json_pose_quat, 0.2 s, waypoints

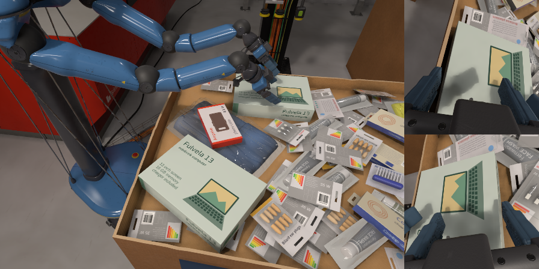R 856 22 121, 69 28 -67, 15 -96 -25, 94. L 863 183 121, 72 -17 -67, 0 -97 25, 94. Camera 705 -816 728, -11 67 -73, 99 16 -1
{"right": {"position": [0.856, 0.022, 0.121], "rotation": [0.144, -0.913, -0.025, -0.380], "gripper": 0.094}, "left": {"position": [0.863, 0.183, 0.121], "rotation": [0.114, 0.912, 0.048, 0.391], "gripper": 0.094}}

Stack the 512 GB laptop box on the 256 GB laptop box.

{"right": {"position": [0.856, 0.022, 0.120]}, "left": {"position": [0.863, 0.183, 0.120], "rotation": [0.115, 0.912, 0.048, 0.390]}}
